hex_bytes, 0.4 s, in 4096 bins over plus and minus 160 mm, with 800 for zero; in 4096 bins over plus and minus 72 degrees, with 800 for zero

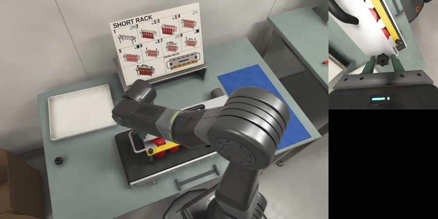R -62 793 374, -1 100 0, -14 0 -99, 46. Base. Camera 1082, 1 87 50, 100 -1 0

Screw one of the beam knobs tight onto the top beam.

8067F67FE8017FF30893C800800800
